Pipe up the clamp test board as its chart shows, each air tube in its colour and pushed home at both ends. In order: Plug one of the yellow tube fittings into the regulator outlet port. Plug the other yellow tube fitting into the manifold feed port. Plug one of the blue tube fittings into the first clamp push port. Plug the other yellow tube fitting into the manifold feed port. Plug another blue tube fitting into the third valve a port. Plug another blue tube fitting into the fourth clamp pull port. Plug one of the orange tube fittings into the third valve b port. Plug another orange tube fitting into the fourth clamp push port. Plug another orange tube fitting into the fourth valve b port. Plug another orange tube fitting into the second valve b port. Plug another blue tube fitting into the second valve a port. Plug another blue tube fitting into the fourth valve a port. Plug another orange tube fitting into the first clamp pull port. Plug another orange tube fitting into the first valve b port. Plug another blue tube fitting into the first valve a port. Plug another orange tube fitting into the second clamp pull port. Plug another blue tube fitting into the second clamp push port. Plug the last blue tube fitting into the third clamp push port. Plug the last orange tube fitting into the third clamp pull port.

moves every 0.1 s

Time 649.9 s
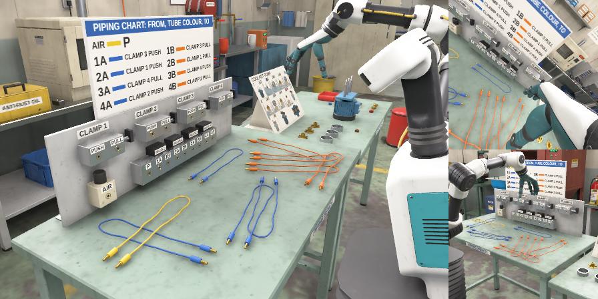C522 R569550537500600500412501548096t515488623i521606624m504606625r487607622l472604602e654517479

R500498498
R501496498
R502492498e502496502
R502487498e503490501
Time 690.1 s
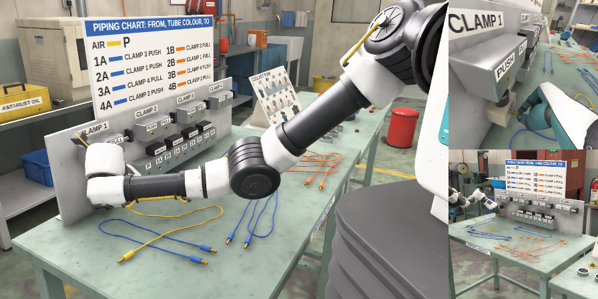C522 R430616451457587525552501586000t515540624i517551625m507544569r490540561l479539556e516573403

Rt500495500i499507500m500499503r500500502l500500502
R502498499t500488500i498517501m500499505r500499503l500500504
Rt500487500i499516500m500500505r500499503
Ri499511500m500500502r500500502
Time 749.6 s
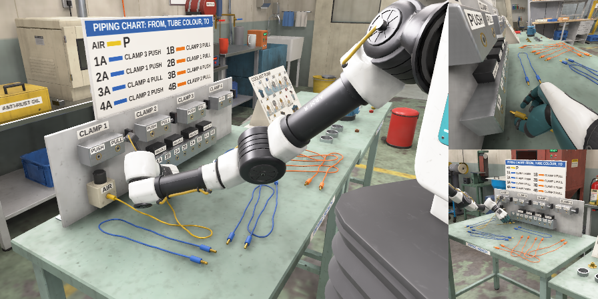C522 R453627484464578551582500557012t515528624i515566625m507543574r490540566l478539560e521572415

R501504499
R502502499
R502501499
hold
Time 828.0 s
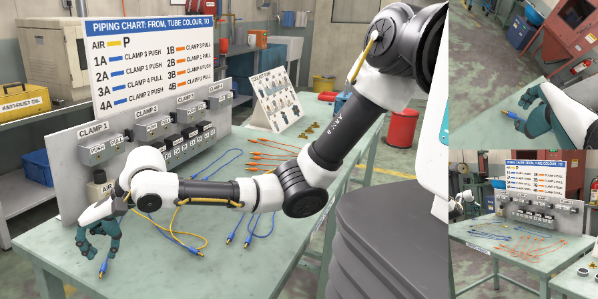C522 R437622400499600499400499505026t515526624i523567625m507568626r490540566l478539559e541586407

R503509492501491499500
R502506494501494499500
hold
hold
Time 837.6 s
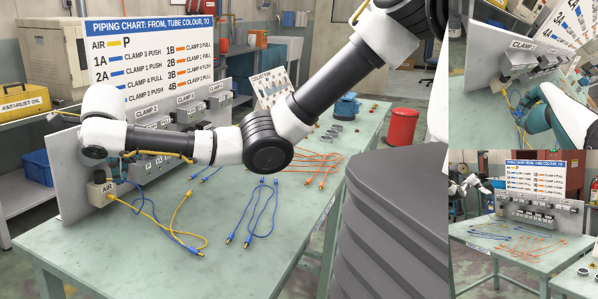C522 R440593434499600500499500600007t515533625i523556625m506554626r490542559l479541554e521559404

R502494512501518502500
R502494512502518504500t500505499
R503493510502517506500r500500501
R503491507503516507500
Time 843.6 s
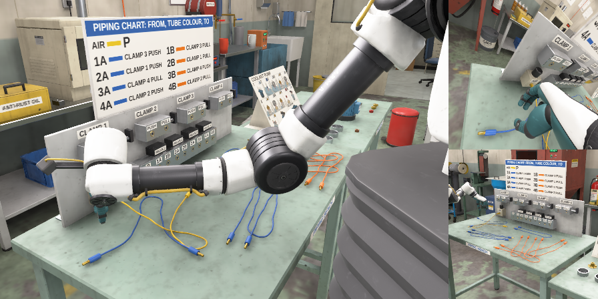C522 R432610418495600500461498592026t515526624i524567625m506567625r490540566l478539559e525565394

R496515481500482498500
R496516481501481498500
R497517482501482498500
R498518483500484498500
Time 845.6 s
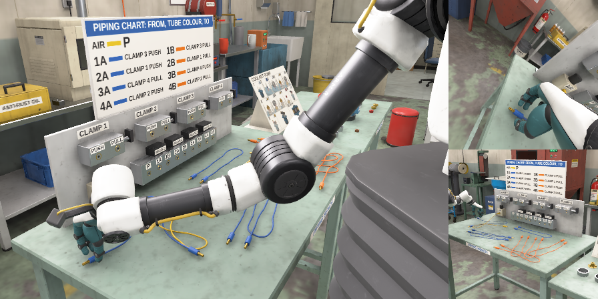C522 R430627406501600500427501569026t515526624i524567625m506567625r490540566l478539559e528566389

R501505499
R501503499
R501501499
hold
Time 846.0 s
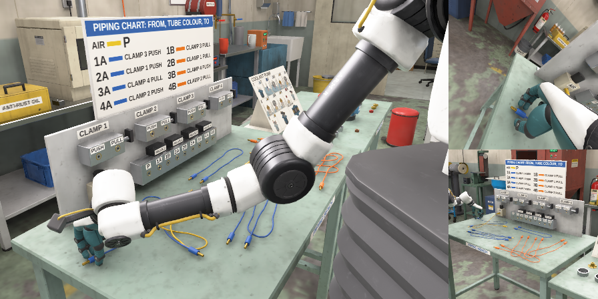C522 R430629406501600500427500569026t515526624i524567625m506567625r490540566l478539559e527566389

hold
Rt500505500i500496500m500495500
hold
Ri500496500m500495500
Rt500504500i500496500m500495500
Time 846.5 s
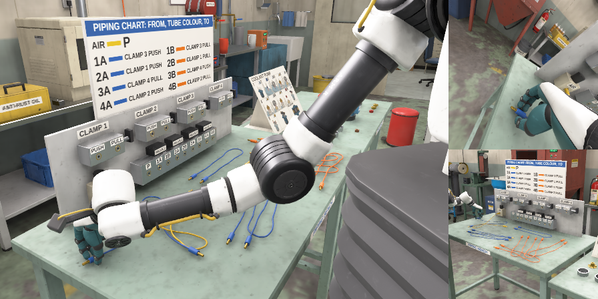C522 R430629406501600500427500569017t515531624i524563625m506562625r490540566l478539559e527566389

Rt500504500i500496500m500495500
Rt500504500i500495500m500495500
Rt500504500i500495500m500495500
Rt500499500i500495500m500499500
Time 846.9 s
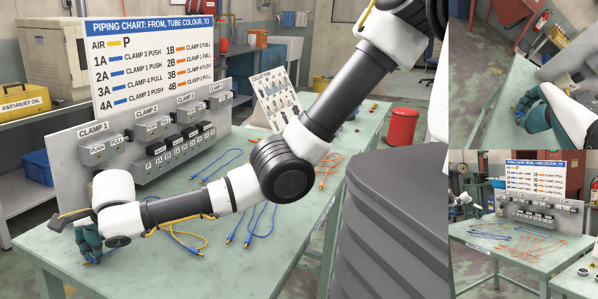C522 R430629406501600500427500569009t515533625i524558626m506557626r490540566l478539559e527566389

Rt500502499i500499499m500499499
Rt500507498i499499499m500497498r500500499
Rt501513497i499498499m500495498r500500497l501500497
Rt501513497i499496499m500495498
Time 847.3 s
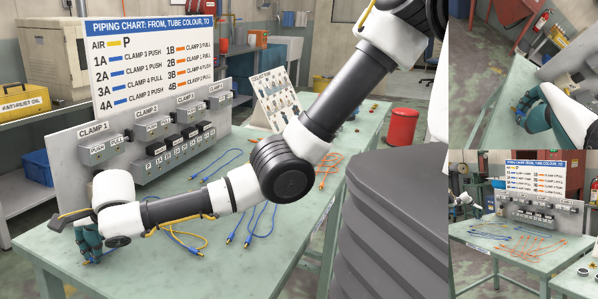C522 R430629406501600500427500569008t515535624i523558625m507557625r490540564l479539558e527566389

Ri499494498m499494497r500500497
Rm499493497r500500497l501501498
Rl501501498
Rt501511496r500500497l500501498
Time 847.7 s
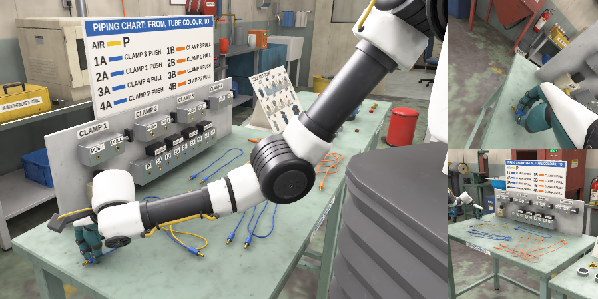C522 R430629406501600500427500569007t515535625i523558625m506557625r490540561l479540555e527566389

hold
Rr500501497l500500498
hold
Rr500501498l500501498
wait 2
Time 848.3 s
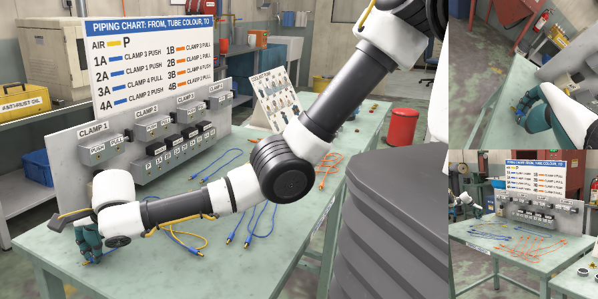C522 R430629406501600500427500569007t515535624i523558625m506557625r490541557l478542552e527566389

Rr500501499l500500499
R501497500
R501496499
R501495499r500501499
R501495499
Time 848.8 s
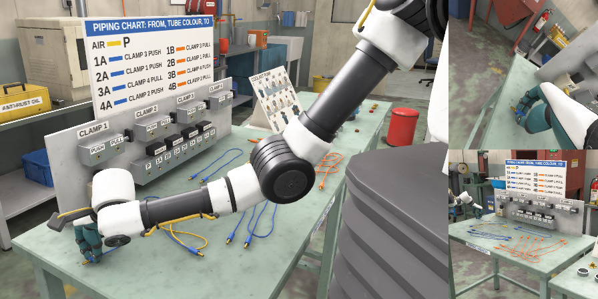C522 R430628406501600500427500569007t515535624i523558625m506557625r490542556l478541551e527566389

R501495500
hold
hold
hold
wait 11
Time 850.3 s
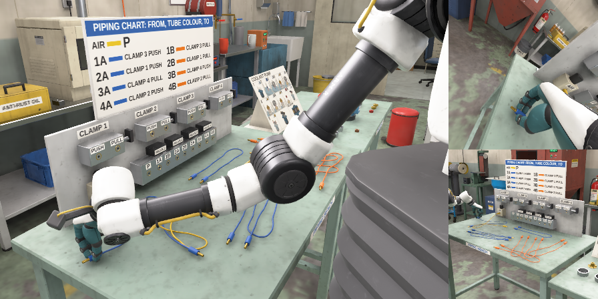C522 R430627406501600500427500569007t515535624i523558625m506557625r490542556l478541551e527566389

Rt500511497m500494498r499501500
hold
hold
hold
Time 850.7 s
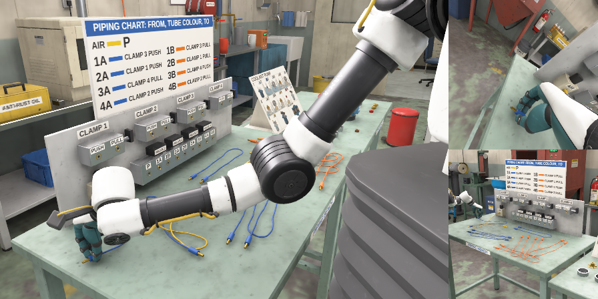C522 R430627406501600500427500569007t515535624i523558625m506557626r489543556l478541551e527566389

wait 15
Rt500514495m499493496
Rt501519493i499492497m499490495
Ri499491497
Rt501520493m499489495
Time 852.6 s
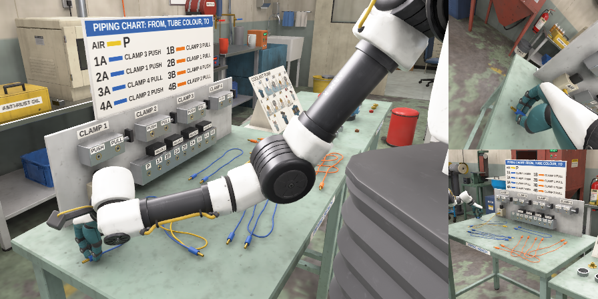C522 R430627406501600500427500569006t515536624i524557625m506556625r489543556l478541551e527566389

hold
hold
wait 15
Rt503528488i497487495m500486493
Rt503529486i497486494m500485492
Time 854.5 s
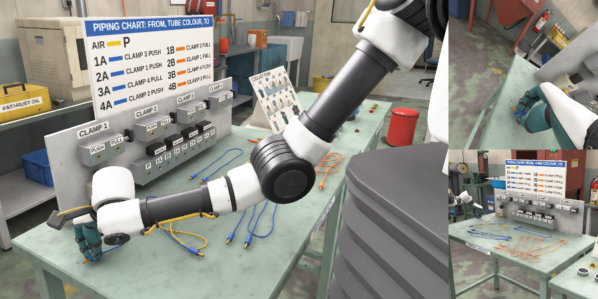C522 R430627406501600500427500569005t515536624i524557625m505556626r489543556l478541551e527566389

Rt503530486i497485494m500484492
Rm499484491
hold
Rt503519491i498492497m496490495
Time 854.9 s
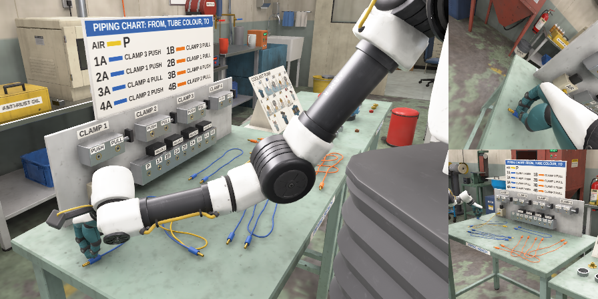C522 R429627406500600500427500569000t515545621i523551623m508552623r489543556l478541551e527566389

Rt502514494i498495498m497492497
Rt500497503i500501502m499502502r501497510l501498509
Ri501500502m501504502
Rt500499502i501498501
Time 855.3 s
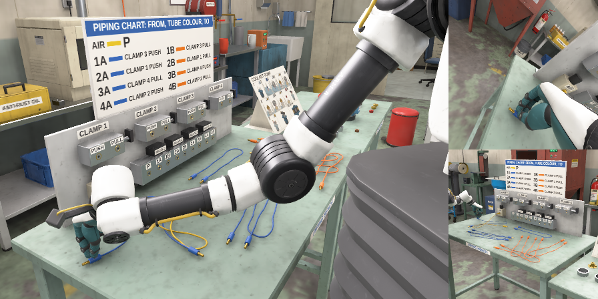C522 R429626406500600500427500569000t515543624i524553626m506553625r490540563l479539558e527566389

Rt501508497i499496498m500494498r500500501l500500501
Rt501506498i499498498m500494498r500500498l500500498
Rt501505498
Rt501505498i499498499
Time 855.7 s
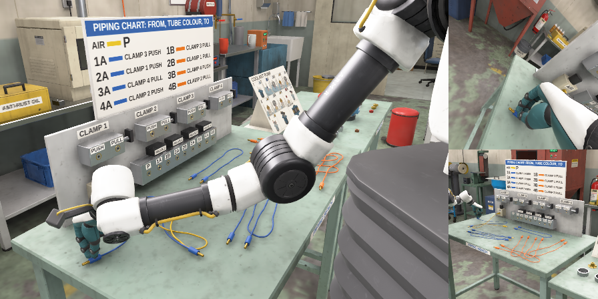C522 R429626406500600500427500569000t514543624i524552625m506552625r490540564l479539558e527566389

Rr500501499l500500499
hold
hold
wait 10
R502500499
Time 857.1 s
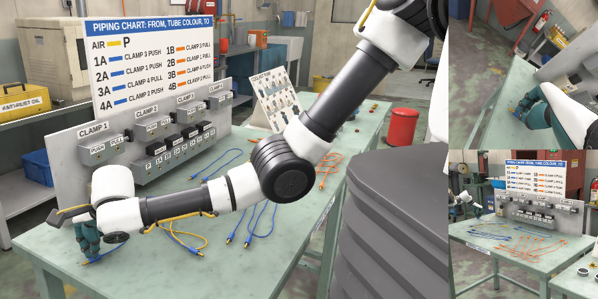C522 R429626406500600500427500569000t514543623i523552625m506552625r490541563l478539557e527566389

R502498500t501501499i500501500m500500499
R502497500t501491501i501509501m500508500r500500502l501500502
Rt500484501i501512501m500514500l500500502
R501497499t500484501i500513500m500514500l500500502
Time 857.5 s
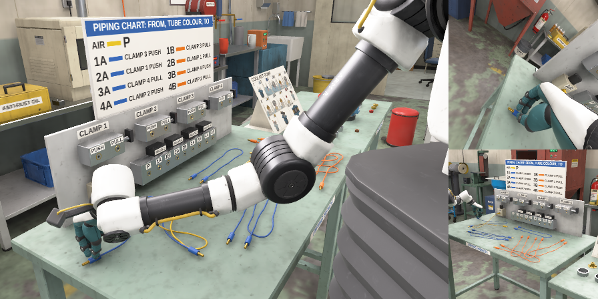C522 R430626406501600500427501569008t515536624i524559625m507559625r490541564l479539558e528567389

R501497499m500508500r500500502
Rt500496500r500499501
hold
R501498499
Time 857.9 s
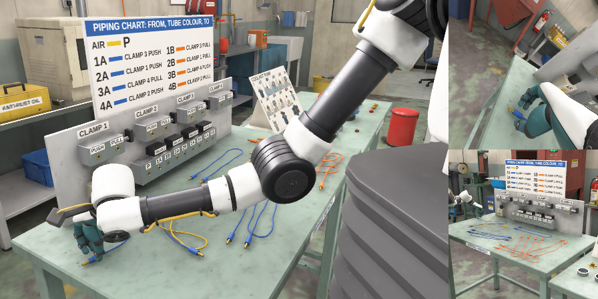C522 R430626406501600500427500569026t515526624i523567625m507567625r490540566l478539559e528567389

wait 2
R501500499
R502501499
R502502499
R502502499
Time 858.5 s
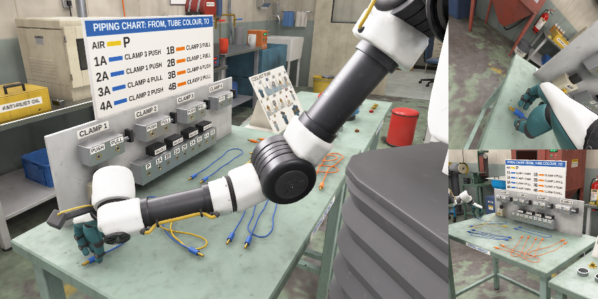C522 R430627406501600500427500569026t515526624i523567625m507567625r490540566l478539559e528567389

R501502499
R501501500
R501501500
hold
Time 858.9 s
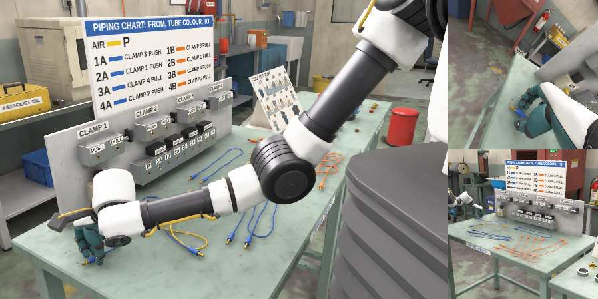C522 R430628406501600500427500569026t515526624i523567625m507567625r490540566l478539559e528566389

R501499499
hold
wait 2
Rt500505500i500496500m500496500
hold
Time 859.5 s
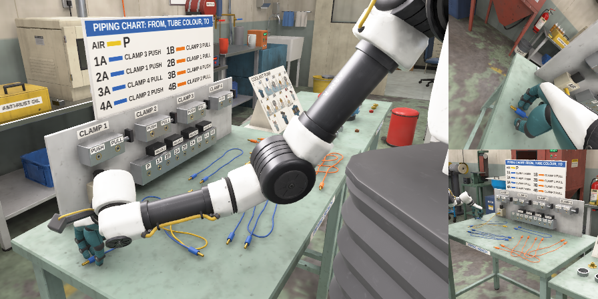C522 R430629406501600500427500569022t515528624i523565625m507565625r490540566l478539559e527566389

Rt500505500m500496500
Rt500504500i500496500m500496500
Rt500504500m500496500
Rt500504500i500496500m500496500
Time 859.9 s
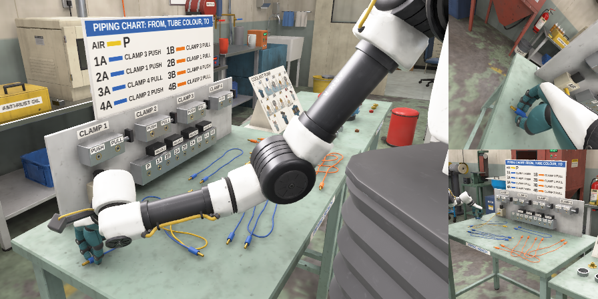C522 R430629406501600500427500569013t515533624i523561625m507561625r490540566l478539559e527566389

Rt500504500i500496500m500496500
Rt500504500i500496500m500496500
Rt500501500i500501500m499500500
Rt500506498i500499499m500499499
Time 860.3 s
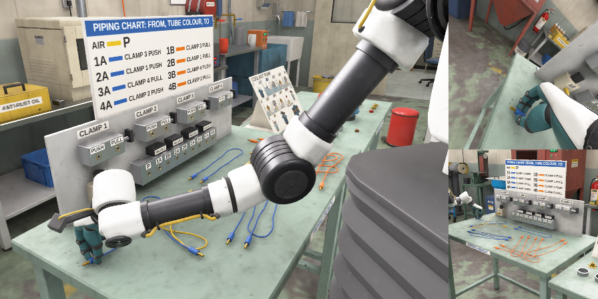C522 R430628406501600500427500569010t515534625i524559625m506558625r490540566l478539559e527566389

Rt501510496i499497498m500497498r500500497l500500498
Rt501512496i499495499m500495498l501500497
Rt501510497i499495499
Rr500500497l501501498
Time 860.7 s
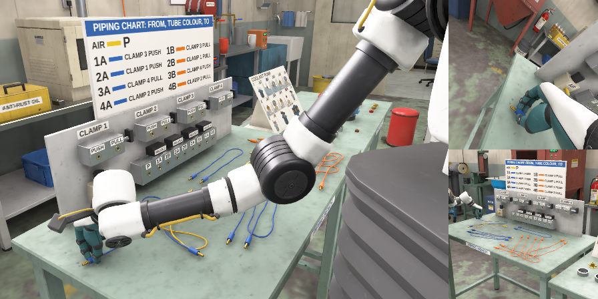C522 R430629406501600500427500569007t515536624i523559625m507558625r491540563l479539556e527566389

Ri499494498m499494498l501501498
Rr500500497l500500498
Rr500500497l500500498
hold
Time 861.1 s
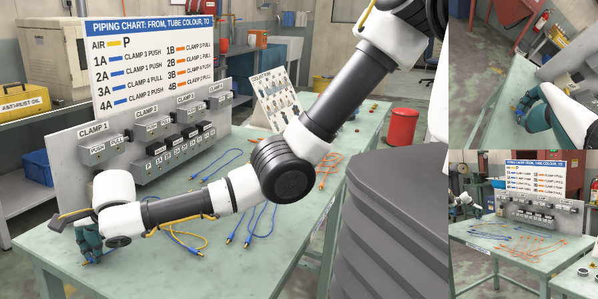C522 R430629406501600500427500569007t515536624i523558625m506558625r491540559l479540554e527566389

Rr499501497l500501498
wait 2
R501498499r500501499l500501499
R501497500
R501495500
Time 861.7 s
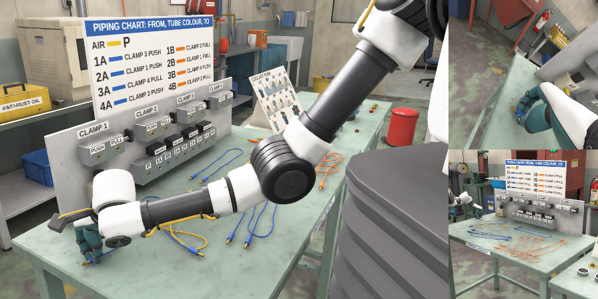C522 R430628406501600500427500569007t515536624i523558625m506558625r490541557l478542552e527566389

R501494500r500502499l500500499
R501493499
R501491500500501500500
R501487503500504500500
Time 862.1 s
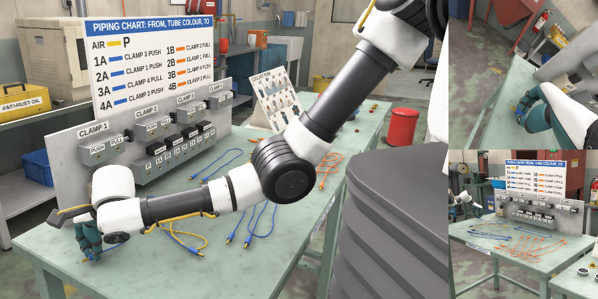C522 R430626406501600500428501569007t515536624i523558625m506558625r490543556l478542551e528567389

R501482507500508501500
R501475512500512500500
R501469515500515500500
R501467515501516500500
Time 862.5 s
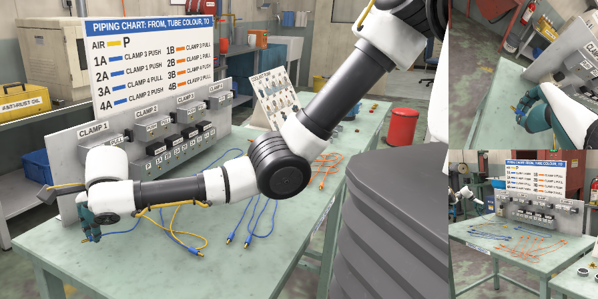C522 R430616411500600500441500581007t515536624i523558625m506558625r490543556l478542551e526565391

R502468515501516500500
R502468516501516500500
R503470516500517500500
R506473516500518500500
